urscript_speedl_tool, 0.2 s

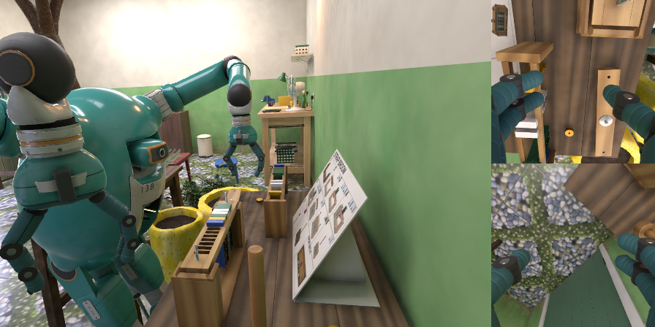R -219 211 315, 0 100 0, 81 0 59, 84, tips 0 -51 145, 12 50 147, -12 50 147. L -16 275 867, 2 100 -2, -99 2 16, 57, tips 0 38 145, 12 -36 147, -12 -37 147. Base. Camera 504, -2 28 96, 100 6 0

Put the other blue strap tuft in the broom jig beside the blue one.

speedl(in_tool([0.000, 0.000, 0.000, 0.00, 0.00, 0.00]), a=5) # right
rq_move(85) # right
set_thumb([0.000, 0.000, 0.000]) # right
set_index([0.000, 0.000, 0.000]) # right
set_middle([0.000, 0.000, 0.000]) # right
speedl(in_tool([-0.216, -0.052, 0.007, -0.03, -0.01, 0.00]), a=5) # left
rq_move(138) # left
set_thumb([0.000, 0.000, 0.000]) # left
set_index([0.000, 0.000, 0.000]) # left
set_middle([0.000, 0.000, 0.000]) # left
set_base([0.000, 0.000, 0.00])
